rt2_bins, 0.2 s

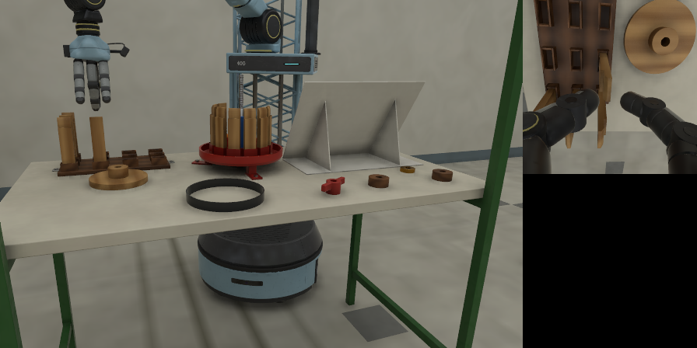R 775 -330 943, 6 4 -100, 85 52 7, 21, tips 0 -23 176, 30 125 157, 0 21 178, -30 124 157. Base. Camera 1792 330 1063, -95 -17 -28, -19 98 2

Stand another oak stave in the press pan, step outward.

0 128 128 128 128 128 127 219 128 128 128 128 128 128 128 128 128 128 128 128 128 128 128
